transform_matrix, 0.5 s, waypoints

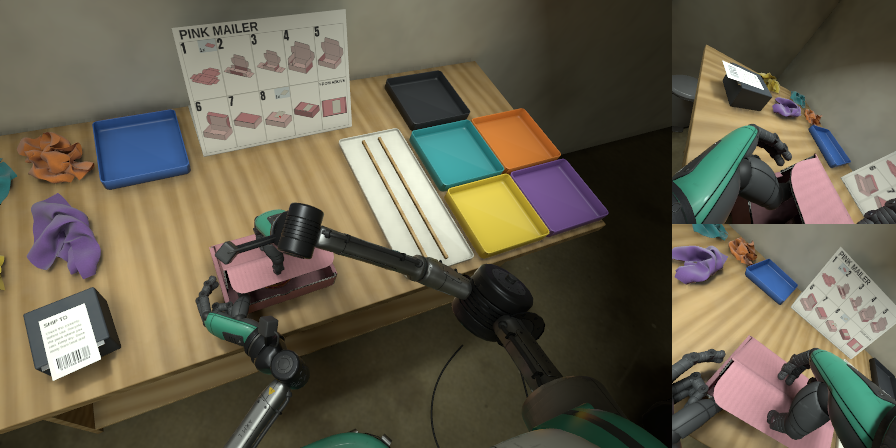R 527 6 956, -14 0 -99, 99 5 -14, 44, tips 15 17 124, 24 76 125, 6 76 126, -10 40 66, -21 39 60. L 527 100 896, 95 -18 -26, -16 -98 13, 26, tips 14 -26 125, 23 -67 125, 7 -67 125, -10 -39 63, -21 -39 58. Base. Camera 185 103 1654, 45 -29 -84, -35 -93 13
right matrix: -0.049 0.989 -0.137 0.527 0.999 0.049 -0.004 0.006 0.003 -0.137 -0.991 0.956; gripper: 0.044; thumb: 0.015 0.017 0.124; index: 0.024 0.076 0.125; middle: 0.006 0.076 0.126; ring: -0.010 0.040 0.066; little: -0.021 0.039 0.060
left matrix: 0.274 -0.156 0.949 0.527 0.081 -0.979 -0.185 0.100 0.958 0.128 -0.256 0.896; gripper: 0.026; thumb: 0.014 -0.026 0.125; index: 0.023 -0.067 0.125; middle: 0.007 -0.067 0.125; ring: -0.010 -0.039 0.063; little: -0.021 -0.039 0.058
base: 0.000 0.000 0.000

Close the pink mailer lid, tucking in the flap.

right matrix: -0.039 0.991 -0.127 0.527 0.999 0.040 0.001 0.006 0.006 -0.127 -0.992 0.956; thumb: 0.014 0.018 0.124; index: 0.024 0.076 0.126; middle: 0.006 0.077 0.126
left matrix: 0.281 -0.155 0.947 0.509 0.085 -0.979 -0.185 0.105 0.956 0.132 -0.262 0.901; thumb: 0.015 -0.026 0.125; middle: 0.006 -0.067 0.125; ring: -0.010 -0.040 0.066; little: -0.021 -0.039 0.059
